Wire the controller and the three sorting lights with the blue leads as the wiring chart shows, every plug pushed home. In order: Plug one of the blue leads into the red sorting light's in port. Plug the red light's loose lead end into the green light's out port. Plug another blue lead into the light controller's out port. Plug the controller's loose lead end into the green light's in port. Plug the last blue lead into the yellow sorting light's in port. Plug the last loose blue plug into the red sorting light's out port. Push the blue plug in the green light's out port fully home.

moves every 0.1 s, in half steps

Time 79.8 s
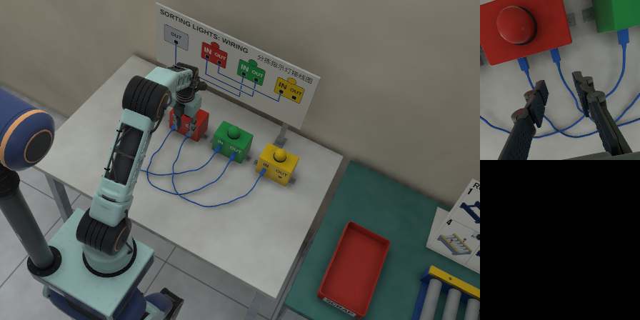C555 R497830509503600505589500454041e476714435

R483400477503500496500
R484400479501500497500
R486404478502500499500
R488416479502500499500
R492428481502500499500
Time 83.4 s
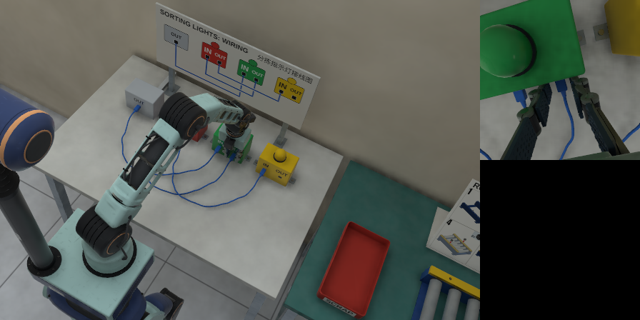C555 R543849495506599512589500454030e498723433

R500500500500500500470
R502500499
hold
R502500499
hold
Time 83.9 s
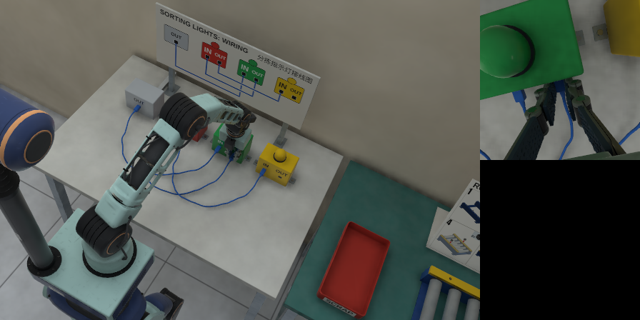C555 R544849495506599512589500454014e499723432

R504500503
R506498506498500501500
R508498510496500502500
R509500513
R508500514499502498500
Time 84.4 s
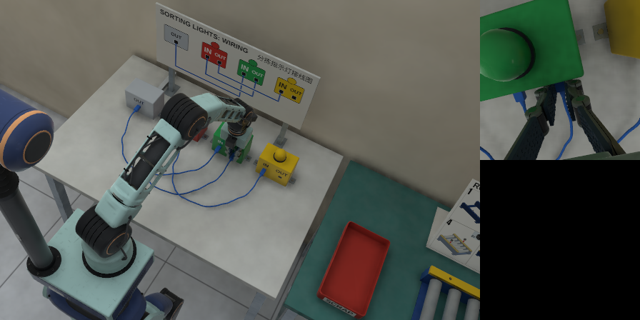C555 R544849495504600508589500455014e499725434

R508502514
hold
hold
R508504510
R505504504
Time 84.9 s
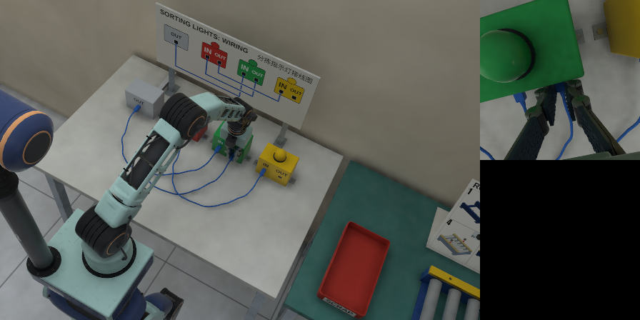C555 R544849496505600508589499454014e499725434

R502504499
R500502496
R500502496500500500500
R500502496
hold
hold
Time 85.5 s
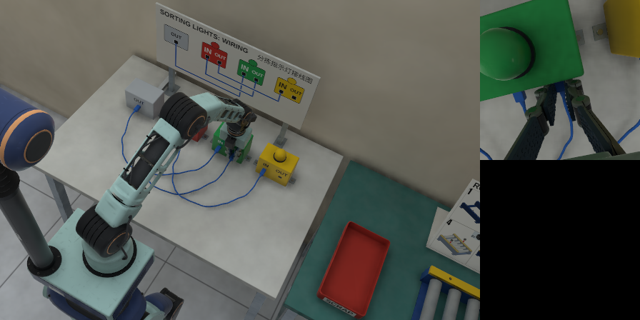C555 R544849495505599509589499454014e499724433

R500502496498500501527
hold
hold
hold
hold
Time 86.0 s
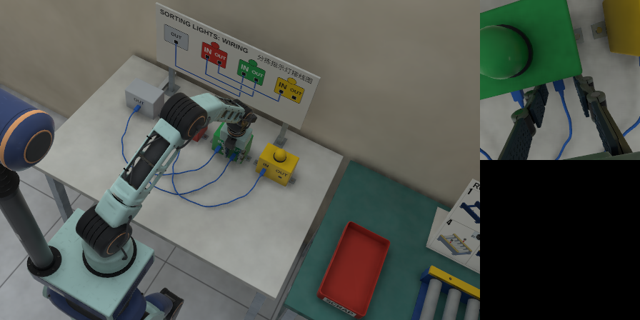C555 R544849495505599509589499454041e499724433

hold
R498494496
R496482493
R493472488
R492466486
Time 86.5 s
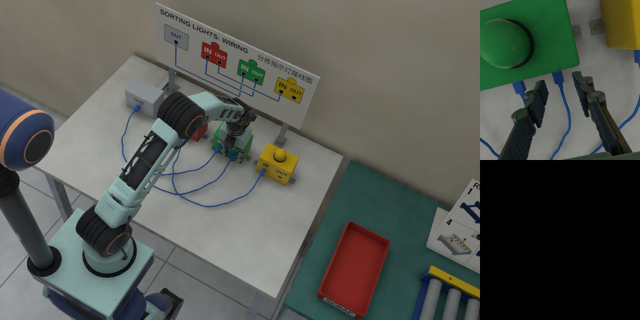C555 R543845493505599509589499454041e497721432

R487456484
R477444478
R464434483
R447428495
R431428511
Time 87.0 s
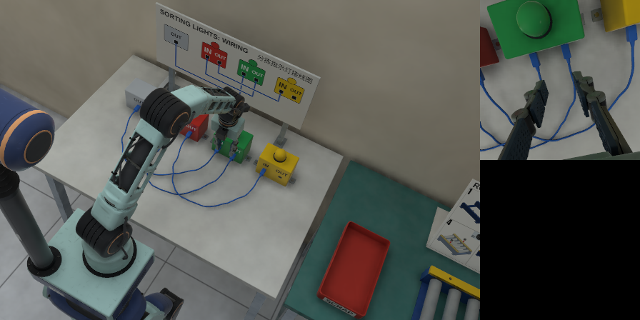C555 R533828490505599509589499454041e489710423

R418432520
R415436524
R415438524
R417436523
R418438522
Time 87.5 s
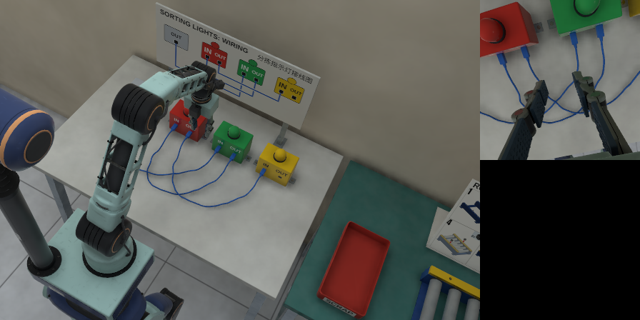C555 R510810496506599509589499454041e474702417

R426444520
R433450516
R443456513
R453464510
R465474508
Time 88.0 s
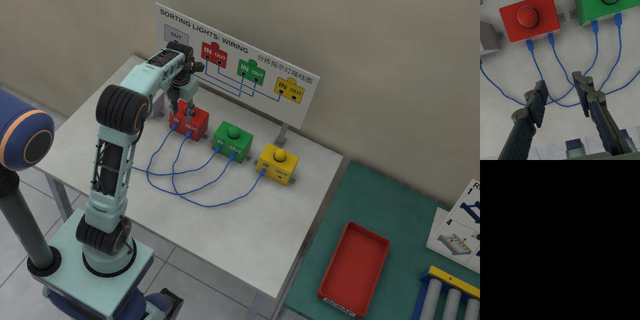C555 R494798499505599509589499454041e467699413

R476482506
R487488505
hold
hold
hold
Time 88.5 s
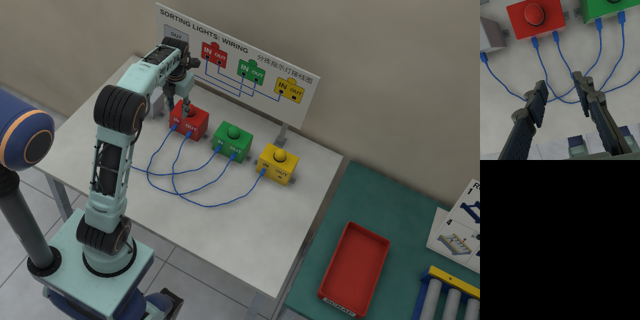C555 R492796500505599509589499454041e465698413

hold
hold
hold
hold
hold
